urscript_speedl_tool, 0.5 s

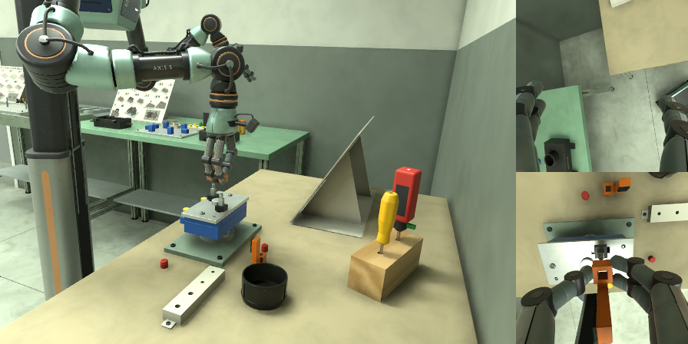R -69 238 790, -1 100 0, -39 0 -92, 17, tips 0 -17 145, 12 17 147, -12 18 146. L -64 79 1448, 47 88 6, -53 33 -78, 126, tips 0 76 145, 12 -74 147, -12 -74 147. Base. Camera 418, 1 28 96, 100 -5 0

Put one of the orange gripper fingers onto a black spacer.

speedl(in_tool([0.001, -0.004, 0.048, -0.03, 0.01, 0.02]), a=5) # right
rq_move(251) # right
set_thumb([0.000, 0.000, 0.000]) # right
set_index([0.000, 0.000, 0.000]) # right
set_middle([0.000, 0.000, 0.000]) # right
speedl(in_tool([0.000, 0.000, 0.000, 0.00, 0.00, 0.00]), a=5) # left
rq_move(0) # left
set_thumb([0.000, 0.000, 0.000]) # left
set_index([0.000, 0.000, 0.000]) # left
set_middle([0.000, 0.000, 0.000]) # left
set_base([0.000, 0.000, 0.000])
